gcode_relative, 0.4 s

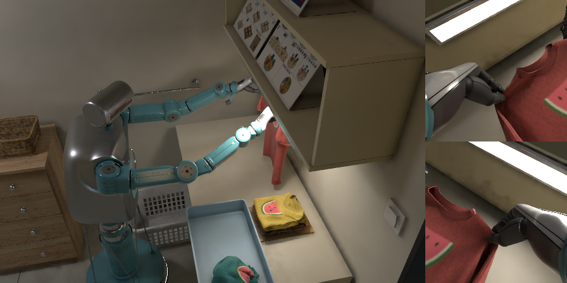R 839 -68 433, 88 32 -36, 33 12 93, 0, tips 15 37 126, 20 49 125, 4 47 125. L 840 183 427, 87 -33 -36, -34 12 -93, 0, tips 16 -35 126, 24 -48 125, 4 -49 126. Base. Camera 289 -1435 1378, 14 79 -60, 98 -19 -3

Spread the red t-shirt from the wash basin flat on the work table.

T1 G91 G1 X7.1 Y1.4 Z-2.3 A0.0 B-0.7 C0.4 S0.0
T2 G91 G1 X7.7 Y-0.4 Z-0.4 A-0.3 B-0.6 C0.3 S0.0
